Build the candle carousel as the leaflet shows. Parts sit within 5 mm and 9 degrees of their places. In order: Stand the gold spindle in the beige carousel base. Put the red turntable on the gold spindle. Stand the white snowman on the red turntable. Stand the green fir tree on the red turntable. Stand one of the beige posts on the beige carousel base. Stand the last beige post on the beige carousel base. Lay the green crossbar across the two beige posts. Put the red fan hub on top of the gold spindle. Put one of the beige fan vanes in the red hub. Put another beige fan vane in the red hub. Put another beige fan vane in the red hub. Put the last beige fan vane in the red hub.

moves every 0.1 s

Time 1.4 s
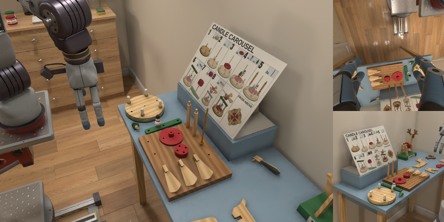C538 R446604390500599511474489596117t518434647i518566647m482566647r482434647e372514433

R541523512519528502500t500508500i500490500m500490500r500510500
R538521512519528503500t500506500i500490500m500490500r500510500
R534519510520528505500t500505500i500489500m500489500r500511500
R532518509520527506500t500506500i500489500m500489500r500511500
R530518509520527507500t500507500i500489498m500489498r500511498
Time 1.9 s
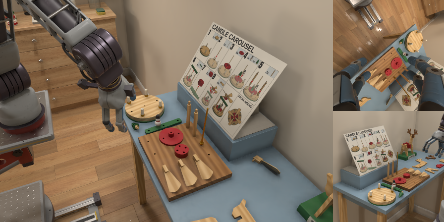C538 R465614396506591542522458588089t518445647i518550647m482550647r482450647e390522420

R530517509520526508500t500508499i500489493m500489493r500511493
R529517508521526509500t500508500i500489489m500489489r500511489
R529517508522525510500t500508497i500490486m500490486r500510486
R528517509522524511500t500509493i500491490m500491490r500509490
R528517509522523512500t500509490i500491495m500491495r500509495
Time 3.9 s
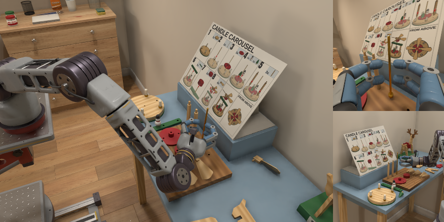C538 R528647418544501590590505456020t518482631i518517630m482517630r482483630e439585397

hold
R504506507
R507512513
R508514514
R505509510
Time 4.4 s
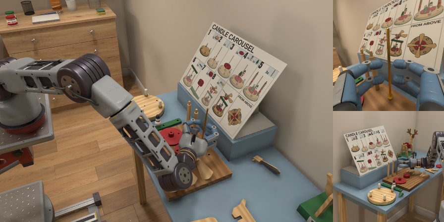C538 R530651421544501590590504456020t518482631i518517630m482517630r482483630e441588399

R503505505
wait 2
R500500500
hold
Rt500504500i500497500m500497500r500503500
Rt500506500i500495500m500495500r500505500
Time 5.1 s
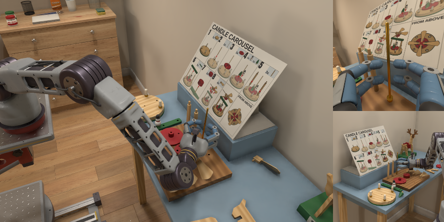C538 R531652423544501590589504456018t518483631i518517630m482517630r482483630e442589399

hold
Rt500504500i500495500m500495500r500505500
Rt500503500i500495500m500495500r500505500
Rt500503500i500495500m500495500r500505500
Rt500503500i500495500m500495500r500505500
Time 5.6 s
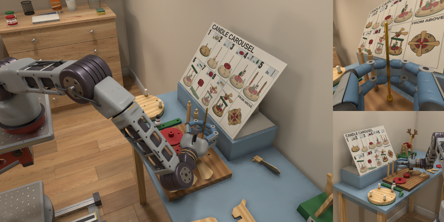C538 R531652423544501590589504456004t518490631i518509630m482510631r482490630e442589399

Rt500504500i500495500m500501500r500500501
Rt500500499i500498499m500498499r500502499
Rt500502497i500496496m500494496r500506496
Ri500495496
Rt500504498i500494497m500493497r500507497
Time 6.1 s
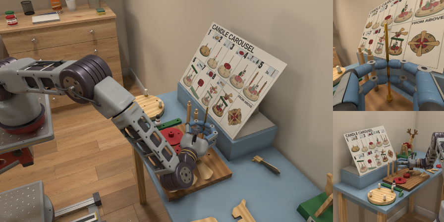C538 R531652423544501590589504456001t518491630i518508630m482508630r482491630e442589399

Ri500494497
R500499500
R500495500r500507496
R500490500
R501487500m500493496
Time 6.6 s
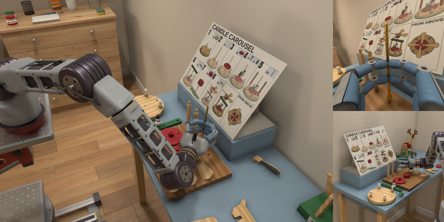C538 R531651423544501590589504456000t518491630i518508631m482508631r482492631e441587399

R501486500
R500485500
R500485500
R500490500
hold
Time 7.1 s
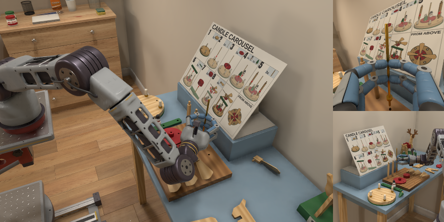C538 R531644423544501590589504456000t518491630i518508631m482508631r482492631e440583400

hold
R485497501500499500500
R469494503
R454490504500498499500
R447490506500496499500
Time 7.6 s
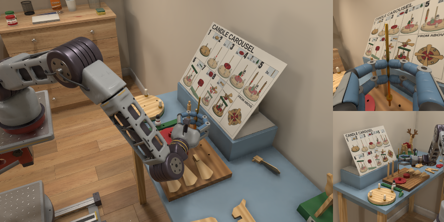C538 R521642424544501590590504456000t518491630i518508631m482508631r482492631e436575400

R443488506500495499500
R442488507500495499500
R443489511500494499500
R446492518501494499500
R456496531501493499500
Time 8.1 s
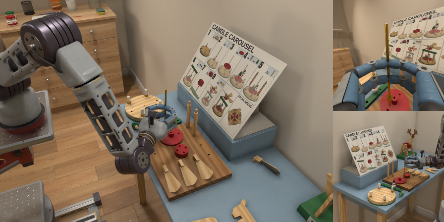C538 R493637429537500593593502463000t518491630i518508631m482508631r482492631e426559399

R467500544500493499500
R476504553500493499500
R481506556500494499500
R484507557500494499500
R484506557500494499500
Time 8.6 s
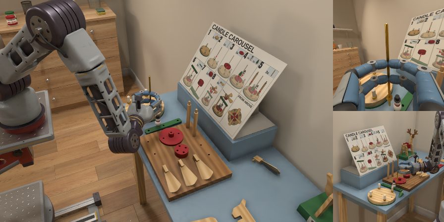C538 R480639454528499596596501472000t518491630i518508631m482508631r482492631e428554410

R484506556501495500500
R484506555501496500500
R485507551500496500500
R487508544
R491511530500498500500
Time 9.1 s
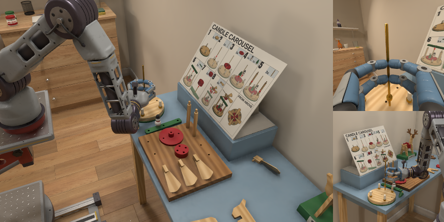C538 R473642480521498598598501479000t518491630i518508631m482508631r482492631e433553426

R495513518
R498509507
hold
R500500500
hold
hold
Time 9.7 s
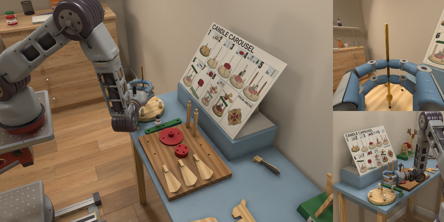C538 R471646485520497598598501480000t518491630i518508631m482508631r482492631e436556428

R500503500
R500506500
R500508500
R500506500
hold
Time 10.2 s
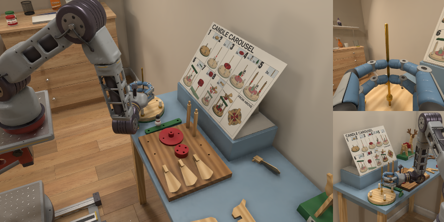C538 R471648485520497598598500480000t518491630i518508631m482508631r482492631e438558428

hold
R500500500
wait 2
R500503500
R500506500
R501507500
R500506500t500503499m500492495
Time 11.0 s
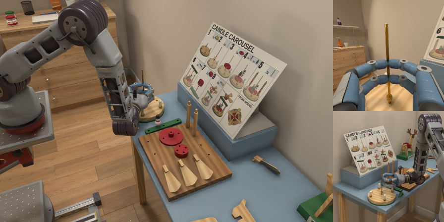C538 R472650485520497598598500480000t518491630i518508631m482508631r482492631e439560428

R500506500
R500507500
hold
hold
hold
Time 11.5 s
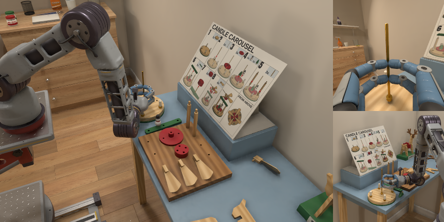C538 R472652485520497598598500480000t518491631i518508631m482508630r482491631e440562428

Rt500500501i500496499m500495498r500505499
Rt500488510i500511510m500509510r500491510
Rt500463518i500538519m500537519r500464519
Rt500446514i500557515m500554516r500444515
Rt500450505i500553505m500551506r500447505
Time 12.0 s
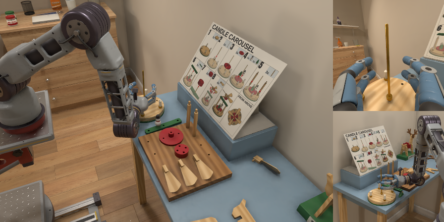C538 R472653485520497598598501480088t518447649i518551650m482549650r482450650e440562428

hold
Rt500488498i500515497m500518497r500484497
Rt500496498r500494498
Rt500497499
R500499493t500508500i500497500m500496500r500503500
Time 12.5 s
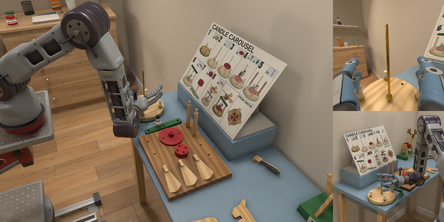C538 R472652485520497598598501480126t518426647i518573647m482574647r482426647e440562428

R499496482499500500500t500512500i500493500m500491500r500507500
R502495472492500501500t500512500i500491500m500489500r500509500
R509496467481499503500t500508499i500490499m500490499r500510499
R514498468472498505500t500506499i500490499m500490499r500510499
R516500471468498507500t500504500i500490500m500490500r500511500
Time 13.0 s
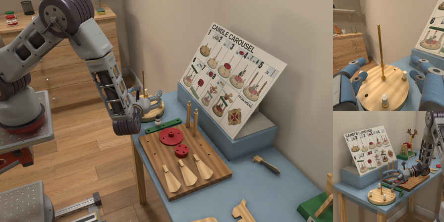C538 R475652471518525595598500482099t518443646i518558647m482557647r482442646e431552422

R516501475467498507500t500504500i500490500m500490500r500511500
R516500477466498507500t500505500i500489500m500489500r500511500
R515500479466498506500t500507500i500489500m500489500r500511500
R514500481466498506500t500508500i500489500m500488500r500511500
R514501482466498506500t500508500i500489500m500488500r500511500
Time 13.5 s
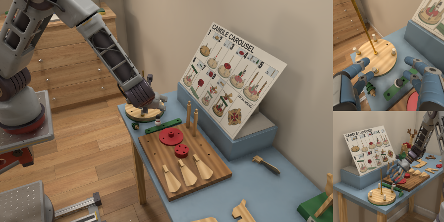C538 R482654459510574567599502484074t518452647i518542647m482541647r482458646e418536430

R513500482465498505500t500508500i500488500m500488500r500512500
R513501482465498505500t500508500i500488500m500489500r500512500
R513502483466498505500t500508500i500490500m500495500r500506500
R513503483466498505500t500509500i500495500m500495500r500505500
R513503483466498505500t500510500i500497500r500504500
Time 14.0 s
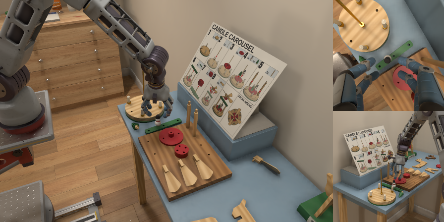C538 R489655448501599516599501486048t518465647i518529647m482529647r482470647e415532442

R513504483465498505500t500501500i500497500r500503500
R513505481465498505500t500504499i500491498m500491498r500509498
R514506479465498505500t500502500i500499500m500499500r500501500
R516507476465498505500t500505500m500501500
R516507476467498504500t500500501i500503501m500503501r500498501
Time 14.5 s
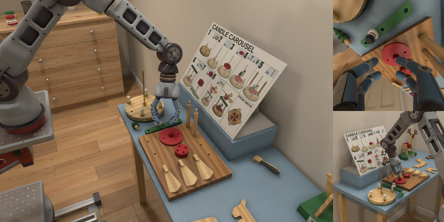C538 R496656436494591459599501488038t518471646i518525647m482526646r482474646e425540454

R515507475471498503500t500503500i500496499m500496499r500505499
R511505480479498502500t500502500i500501500m500501500r500499500
R506504489489499502500
R500501497496500501500
hold
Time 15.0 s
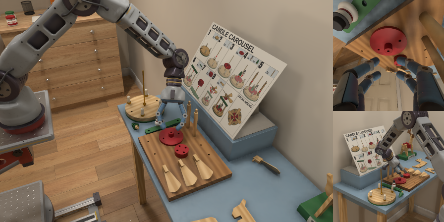C538 R500658429493579439599501490037t518473647i518526647m482526646r482474646e432549458

hold
hold
hold
R499501500
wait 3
R501511500
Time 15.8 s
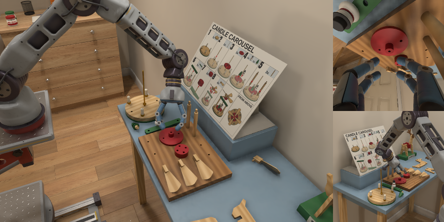C538 R500658429493579439599501490038t518473647i518526647m482527646r482473646e432549458

R503521500
R502523500
R501516500
R500509500
hold
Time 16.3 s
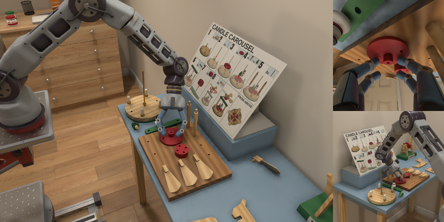C538 R501666429493579439599501490038t518473647i518526647m482527646r482473646e436554459

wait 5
R501499500
hold
hold
hold
Rt500503500i500496500m500497500r500503500
Rt500507500i500493500m500494500r500506500
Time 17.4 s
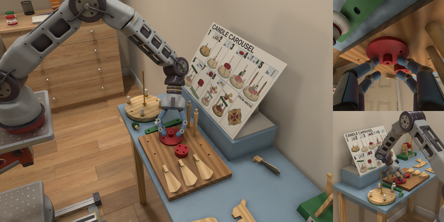C538 R501666429493579439599501490036t518474647i518526647m482526646r482474646e436554459

Rt500510500i500490500m500490500r500510500
Rt500510500i500495500m500490500r500510500
Rt500505500i500495500m500495500r500505500
Rt500501500i500499500
Rt500506497i500489496m500493497r500507497
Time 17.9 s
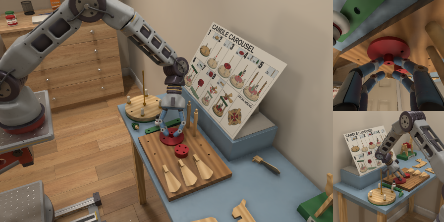C538 R501666429493579439599501490020t518483647i518519647m482516646r482484646e436554459

Rt500512495i500480492m500483493r500516493
Rt500517492i500474488m500478489r500522489
Ri500476489m500484492r500516492
Rt500518493i500475489r500513494
hold
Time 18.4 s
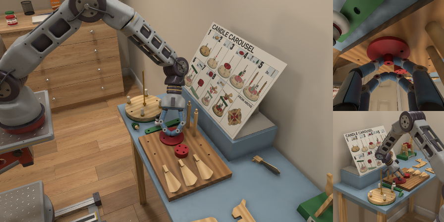C538 R501666429493579439599501490016t518485646i518516646m482505642r482494642e436554459

hold
hold
R500498500t500515493i500477490m500490496r500510496
R500494500t500514494i500479491m500492497r500508497
R500490500t500513494i500480492m500493497r500507497
R500488500t500512495i500482493m500494497r500506497
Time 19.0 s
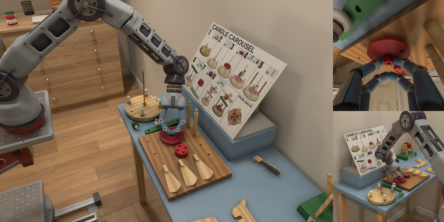C538 R501664429493579439599501490016t518485646i518517646m482506643r482494643e435553459

R500490500m500495498r500505498
R500494500t500511496i500483494
hold
Rm500495498r500504498
Rt500510496i500484494m500496498
R499498501i500485495m500497499r500503499
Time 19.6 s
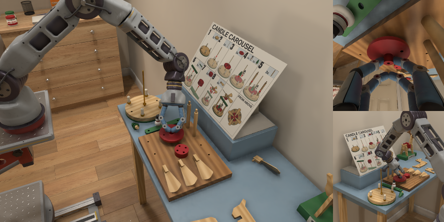C538 R501661429493579439599501490017t518484647i518517647m482506643r482494643e434551458

R496487508500504500500t500509496i500486495r500502499
R492474516500509500500m500498499
R489462523500516500500
R487457525500520500500
R486453528500525501500t500511496i500484494m500495498r500505498
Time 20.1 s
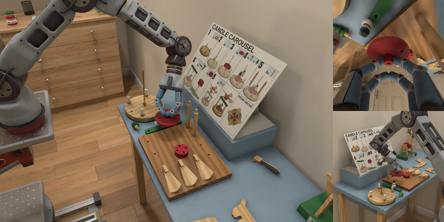C538 R496646439480579442595500468017t518484646i518517647m482507643r482493643e430547461

R485453528500528501500t500512496i500482493m500494498r500506498
R485452527500530501500m500494497r500506497
R485452527499531501500i500483493
R485455529499532501500t500510496i500485494m500496498r500504498
R483459532500532501500t500509496i500486495m500498499r500502499
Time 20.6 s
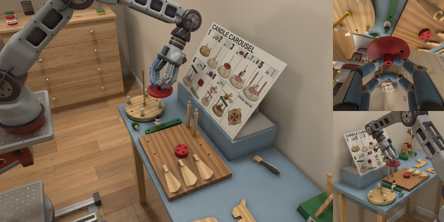C538 R487623453454579460566501425017t518484647i518517647m482506643r482494643e428545462

R479467537500532500500i500487496m500499500r500501500
R476477542500531500500t500508497
R473489546500529501500t500509497i500486495m500498499r500502499
R473496547500526501500m500497499r500503499
R475501543500521501500
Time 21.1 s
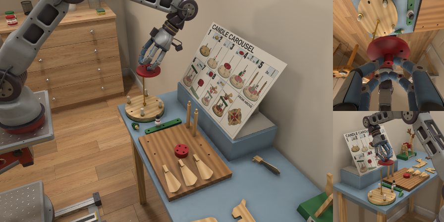C538 R475614475440579486524501403017t518484647i518517647m482507643r482493643e424541464

R478503537500516500500
R485509526500510500500t500508496i500488495m500499499r500501499
R491511516500506500500t500508497r500500499
R496509507t500507497i500489496m500501500r500499500
Rt500510497i500486495m500497499r500503499
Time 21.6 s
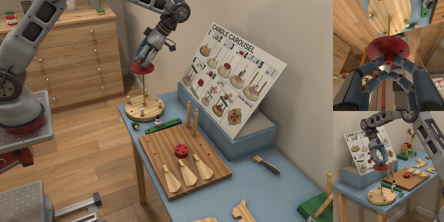C538 R469618485439579493512501401017t518484647i518517647m482507643r482492643e421539466

R500501500t500513495i500482493m500493497r500507497
Rm500492497r500508497
Rt500512495m500494497r500506497
R501501500500501500500t500511495i500484493m500496498r500504498
R501505499t500510496i500485494m500497499r500503499
R501507499501501500500
R500507500t500511496i500484494m500496498r500504498
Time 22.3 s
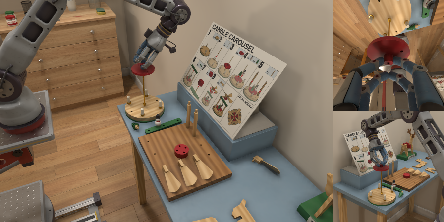C538 R469620485439579494510501401016t518484647i518516647m482506643r482493643e422539466

R500504500
hold
hold
hold
R500514499
R500527499
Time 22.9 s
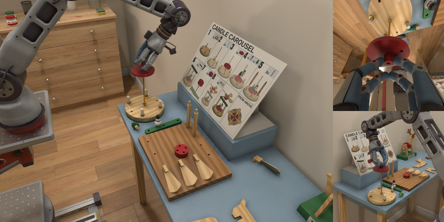C538 R469622485439579495510502401016t518484647i518516647m482506643r482494643e422540466

R499537498
R499536498
R499537498
R500537499
R500537499
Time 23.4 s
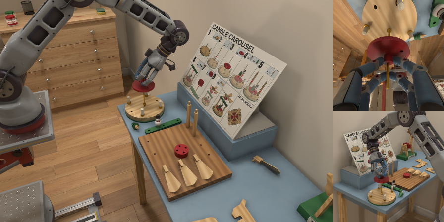C538 R469641484438579495510502401016t518484647i518516647m482506643r482494643e428546467

R499538498
R499537498
R499535498
R500527499
R500519499
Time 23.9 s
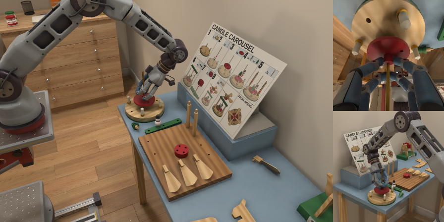C538 R469658483438579495510502401016t518484647i518516647m482506643r482494643e434553468

R500513500
R500510500
R500506500
hold
hold
